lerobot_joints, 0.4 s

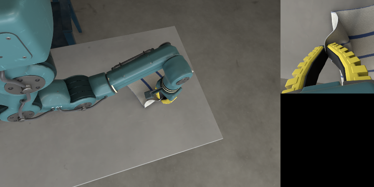R joints -6 -26 67 66 0 -106 -19, 357 -23 79, 1 0 -100, -43 90 -1, 0. Torso joints 261. Camera 121 -228 817, 19 31 -93, 95 -30 10
{"j1.pos": -6.2, "j2.pos": -25.8, "j3.pos": 66.5, "j4.pos": 65.8, "j5.pos": -0.2, "j6.pos": -105.9, "j7.pos": -19.1, "grip.pos": 0, "t1.pos": 260.6}

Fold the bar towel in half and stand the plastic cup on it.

{"j1.pos": -26.2, "j2.pos": -46.2, "j3.pos": 70.5, "j4.pos": 86.2, "j5.pos": -8.9, "j6.pos": -104.0, "j7.pos": -27.7, "grip.pos": 0, "t1.pos": 260.6}
